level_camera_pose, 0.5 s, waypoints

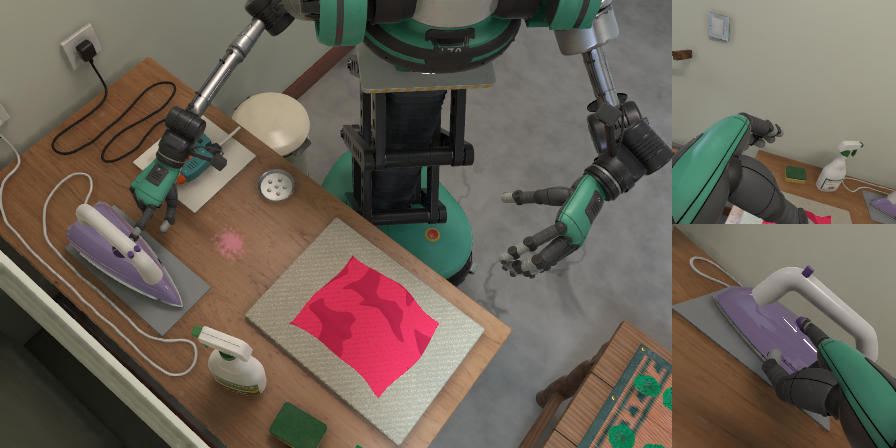R -322 1221 608, -13 97 -21, -53 -25 -81, 7, tips 50 73 99, 29 149 89, 6 40 64, -9 38 58, -21 38 54. L 295 825 408, -80 59 3, 17 18 97, 96, tips 15 12 123, 21 -106 124, 4 -106 125, -13 -107 122, -28 -104 102. Camera 1260, 4 90 44, 100 -5 0
R420805402487597479447475419007t500500500i500500500m500500500r500500500l500500500 L574706352420559503517518597096t500500500i500500500m500500500r500500500l500500500

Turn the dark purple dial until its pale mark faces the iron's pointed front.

R416807405488598482446478418000t500500499i492491512l500499501 L573706352420559503517518597096
